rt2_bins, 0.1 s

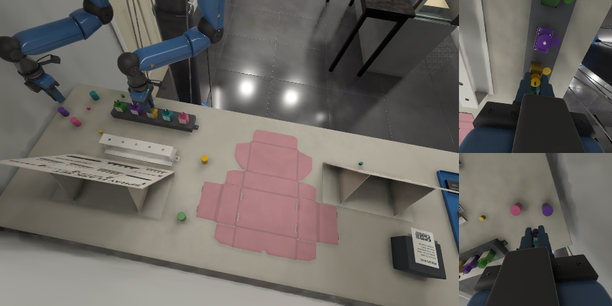R 364 -359 114, 0 1 -100, -25 -97 -1, 13. L 311 -2 90, 0 0 -100, -100 0 0, 21. Base. Camera 813 396 827, -44 -3 -90, -18 98 6

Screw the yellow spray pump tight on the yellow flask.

0 128 128 128 128 128 128 236 129 128 128 128 129 82 224 128 128 128
